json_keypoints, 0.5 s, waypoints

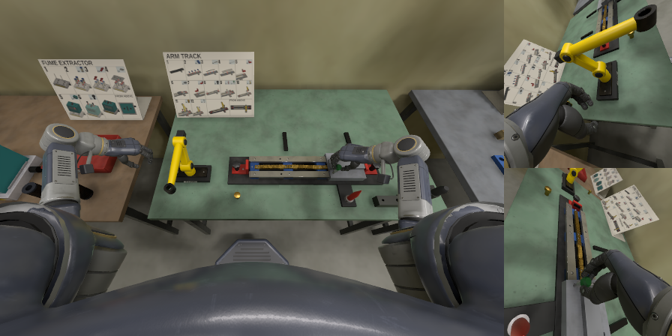R 435 -348 113, 5 -1 -100, 50 86 2, 14, tips 14 31 124, 24 59 125, 6 62 127, -10 39 58, -22 41 51. L 443 428 133, 0 1 -100, -50 86 1, 32, tips 15 -23 125, 23 -70 125, 6 -70 126, -10 -40 66, -21 -39 59. Base. Head 0 62. Camera 97 0 745, 47 0 -88, 0 -100 0
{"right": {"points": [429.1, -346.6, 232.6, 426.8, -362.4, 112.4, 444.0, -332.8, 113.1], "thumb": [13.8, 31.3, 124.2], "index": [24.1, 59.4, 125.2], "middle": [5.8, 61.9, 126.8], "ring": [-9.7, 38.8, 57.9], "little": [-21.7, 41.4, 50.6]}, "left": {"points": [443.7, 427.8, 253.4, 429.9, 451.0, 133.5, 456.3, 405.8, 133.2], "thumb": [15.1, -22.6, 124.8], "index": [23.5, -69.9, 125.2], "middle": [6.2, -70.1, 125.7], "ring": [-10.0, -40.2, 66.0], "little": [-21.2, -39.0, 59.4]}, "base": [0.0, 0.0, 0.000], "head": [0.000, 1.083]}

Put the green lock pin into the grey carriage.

{"right": {"points": [428.6, -345.9, 209.7, 429.8, -355.7, 89.7, 440.0, -338.3, 90.1], "thumb": [15.1, 50.5, 118.4], "index": [21.6, 50.5, 122.1], "middle": [5.5, 50.5, 122.3], "ring": [-9.9, 39.0, 57.8], "little": [-21.0, 40.7, 51.2]}, "left": {"points": [443.8, 427.7, 253.3, 430.0, 451.2, 133.5, 456.4, 405.8, 133.1], "thumb": [15.1, -22.5, 124.7], "index": [23.5, -69.9, 125.3], "middle": [6.2, -70.0, 125.8], "ring": [-10.0, -40.4, 66.0], "little": [-20.9, -38.8, 59.4]}, "base": [-0.1, 0.0, 0.000], "head": [0.001, 1.081]}
